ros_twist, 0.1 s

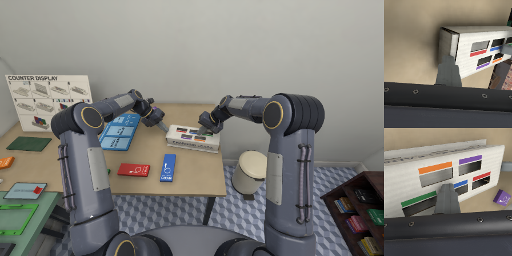R 578 -19 866, 7 53 -84, 12 84 53, 0. L 601 155 856, -8 -59 -80, -11 -80 59, 0. Base. Head 2 47. Camera 52 3 1466, 68 2 -73, 3 -100 0

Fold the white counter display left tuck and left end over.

right_twist: {linear: {x: 0.000, y: 0.000, z: 0.000}, angular: {x: 0.00, y: 0.00, z: 0.00}}
right_gripper: {position: 0.000}
left_twist: {linear: {x: 0.000, y: -0.007, z: -0.003}, angular: {x: -0.43, y: 0.06, z: 0.01}}
left_gripper: {position: 0.000}
cmd_vel: {linear: {x: 0.000, y: 0.000}, angular: {z: 0.00}}
head: {pan: 0.00, tilt: 0.00}
